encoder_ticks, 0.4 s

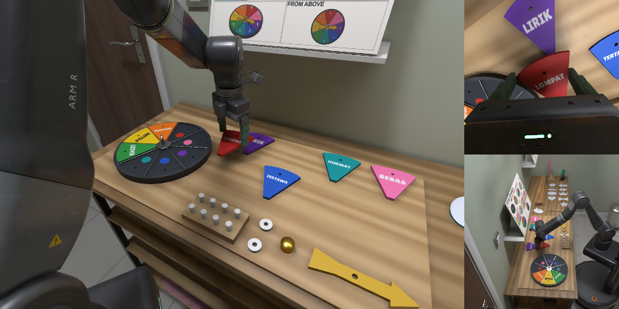R joints -50 45 80 -1 54 38, 464 373 80, 3 1 -100, 21 -98 -1, 94. Torso joints 405. Base. Camera 241 -153 444, 30 73 -61, 91 -41 -5
1480,2556,2953,2034,2661,2484,94,405,0,0,2048

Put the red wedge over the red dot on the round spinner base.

1349,2610,2857,2027,2690,2619,86,405,0,0,2048
